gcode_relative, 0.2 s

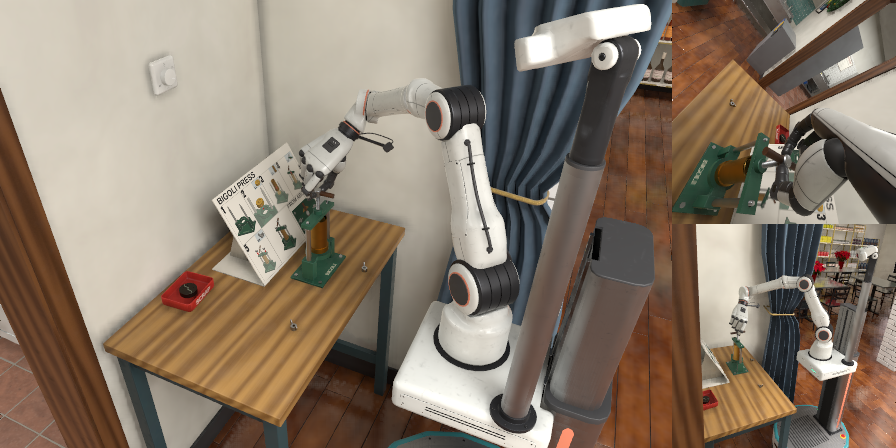R 589 -255 1111, 35 -4 -94, 27 96 6, 4, tips 25 49 154, 27 85 157, 9 64 89, -14 61 79, -31 60 72. Base. Camera -30 911 1889, 36 -75 -55, -90 -43 0

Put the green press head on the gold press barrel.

G91 G1 X0.2 Y-0.1 Z-4.1 A0.0 B0.0 C0.0 S0.0
M100 (thumb) 2.0 0.0 0.6
